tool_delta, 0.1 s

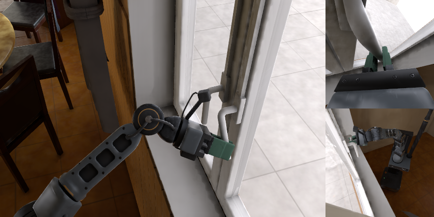R 138 613 485, 93 29 -22, -1 -58 -82, 16. Camera 2163, 0 70 71, 100 1 0

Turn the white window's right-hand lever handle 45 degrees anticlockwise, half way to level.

R505504501493505488485
